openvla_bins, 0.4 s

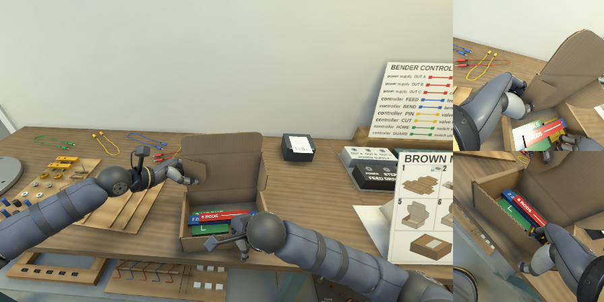R 39 264 572, 2 84 53, -23 -52 82, 49, tips 15 15 125, 21 79 125, 4 79 125, -12 79 122, -27 81 109. L -91 83 620, 85 42 32, 3 57 -82, 3, tips 14 -36 123, 23 -53 124, 4 -55 124, -12 -59 121, -28 -55 109. Base. Camera 1457, 0 -80 -61

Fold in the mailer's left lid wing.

128 128 128 128 128 128 164 128 127 128 128 131 127 128 131 128 128 130 128 128 130 128 125 130 125 128 128 128 26 127 145 134 129 115 133 128 120 130 128 124 128 127 125 128 128 128 128
